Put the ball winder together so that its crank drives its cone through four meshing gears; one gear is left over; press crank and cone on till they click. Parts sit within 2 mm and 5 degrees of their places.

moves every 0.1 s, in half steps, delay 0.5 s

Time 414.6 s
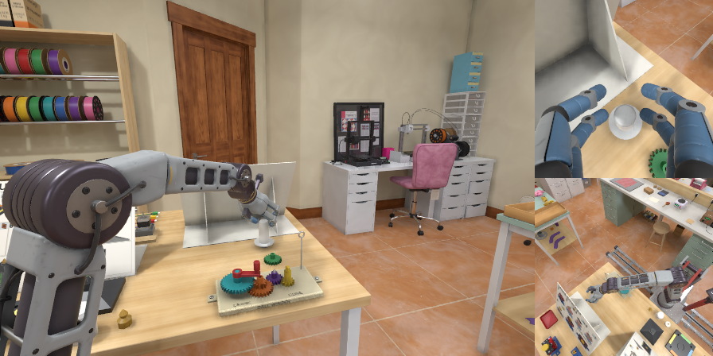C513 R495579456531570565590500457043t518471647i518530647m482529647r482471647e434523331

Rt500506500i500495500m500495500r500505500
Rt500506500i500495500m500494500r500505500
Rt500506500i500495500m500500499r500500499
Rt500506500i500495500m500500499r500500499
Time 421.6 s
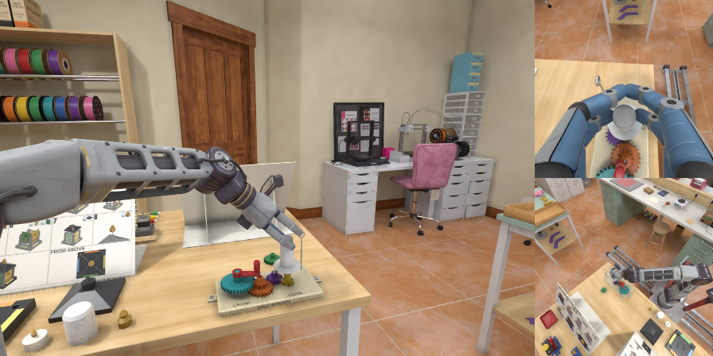C513 R511568397567570524533500406000t518497646i518507646m482521646r482480646e420518302

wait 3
Rt500513493i500480489m500479492r500520492
R500500500t500502497i500492495m500487496r500512496
Rt500484501i500511500m500501500r500499500
Rt500477501i500521501m500508501r500491501
Rt500478501i500521502m500509501r500491501
Rm500508500r500492501
Rt500495500i500506500m500503500r500497500
R500496500
R500478500
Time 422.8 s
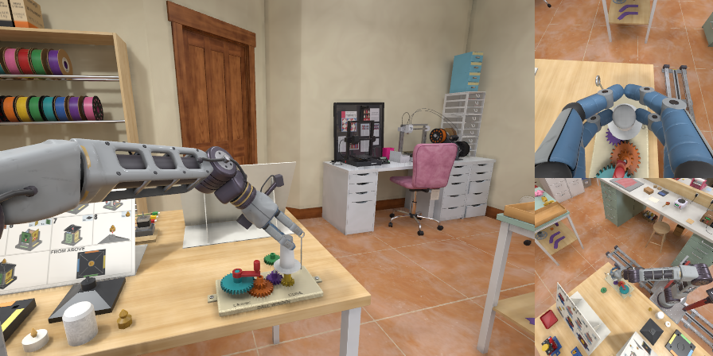C513 R511568397567570524533500406007t518488646i518511645m482522646r482478646e420518302

R498458499
R493442498
R486438495t500498500i500502500m500501500r500499500
R470452489t500495500i500505500m500505500r500495500
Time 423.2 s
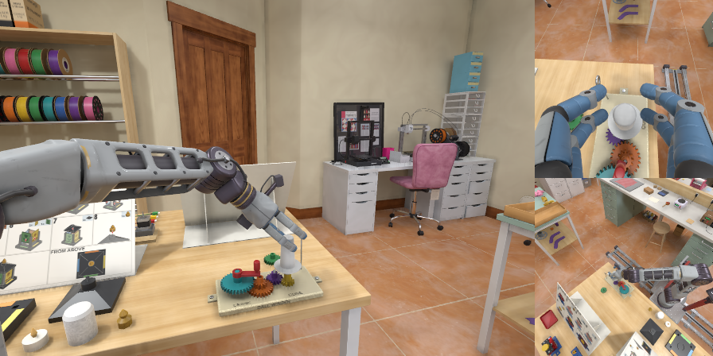C513 R511568397567570524533500406042t518471647i518529647m482530647r482470647e420518302

R456474483t500492500i500508500m500508500r500492500
R449494478
R451504480t500496500
R468506488
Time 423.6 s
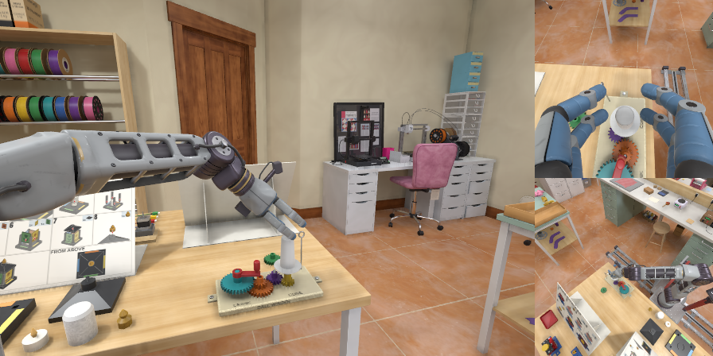C513 R510559397567570524533500406043t518471647i518530647m482530647r482470646e420518301

hold
hold
hold
hold
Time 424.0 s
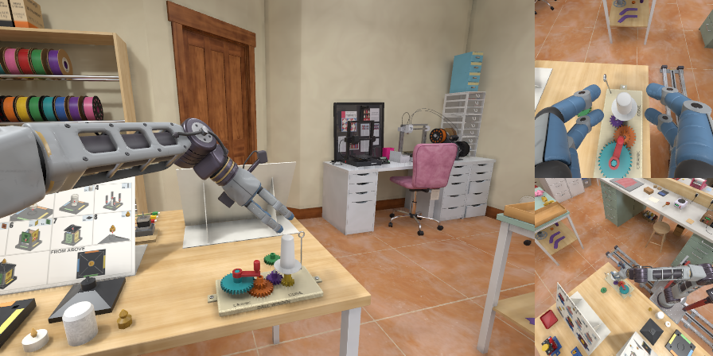C513 R501554393567570524533500406057t518463647i518537647m482537647r482463646e416518295

hold
hold
hold
hold
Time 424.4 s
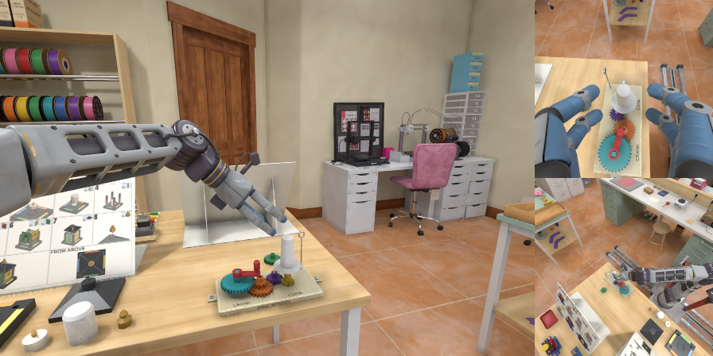C513 R498554392567570524533500406059t518462647i518538647m482537647r482462646e415518292

hold
hold
hold
hold
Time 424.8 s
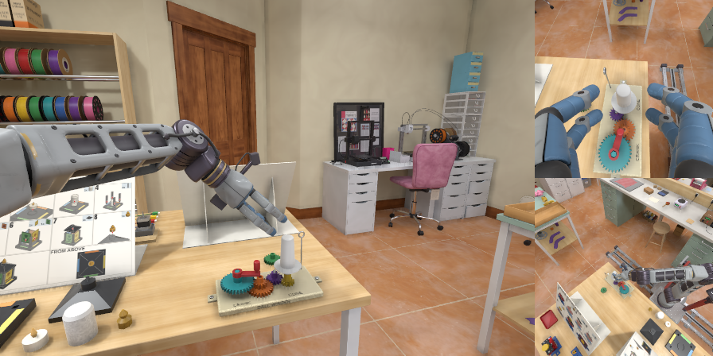C513 R498554392567570524533500406059t518462647i518538647m482537647r482462646e415518292

hold
hold
hold
hold
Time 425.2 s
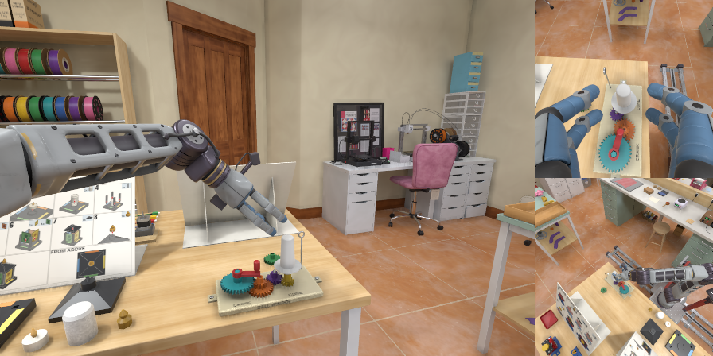C513 R498554392567570524533500406059t518462647i518538647m482537647r482462646e415518292

done
